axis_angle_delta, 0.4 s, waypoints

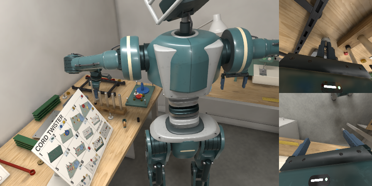R 273 -332 149, 0 0 -100, 0 100 0, 110. L 445 485 46, 0 17 -98, -100 -1 0, 9. Base. Camera -817 171 869, 84 2 -55, -3 -100 -7

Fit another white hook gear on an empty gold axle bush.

right position: 0.0 0.0 0.0
left position: -0.3 -1.5 5.5; rotation: -0.02 -0.03 -1.00 0.8; gripper: 0.7
base: 0.0 0.0 0.0
